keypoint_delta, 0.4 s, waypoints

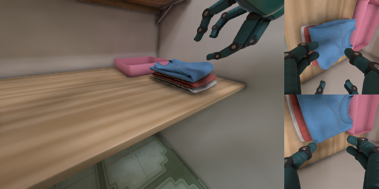R 278 -6 381, -40 77 50, -42 -64 64, 60, tips 0 -39 145, 12 38 147, -12 38 147. L 178 4 297, -24 77 59, -43 -63 65, 50, tips 0 34 146, 12 -33 147, -12 -33 147. Base. Head 2 28. Camera 954, 0 47 88, 100 0 0

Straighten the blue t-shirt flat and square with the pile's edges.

R517536476482482529493473512t500500500i500500500m500500500 L518537478493473512483481528t500500500i500499500m500499500 B500500500 E500500
